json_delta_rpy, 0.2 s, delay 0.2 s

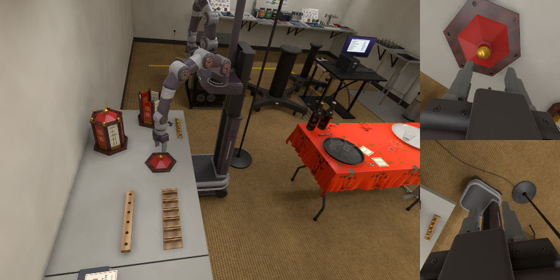R 156 -425 335, 0 0 -100, -71 -70 0, 40. L 417 416 113, 0 -1 -100, 62 -79 1, 56. Base. Camera 435 1521 1105, -22 -74 -63, -98 18 13

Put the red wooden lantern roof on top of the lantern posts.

{"right": {"position": {"x": -0.1, "y": -0.3, "z": -0.1}}, "left": {"position": {"x": -0.1, "y": 0.9, "z": -0.4}}}
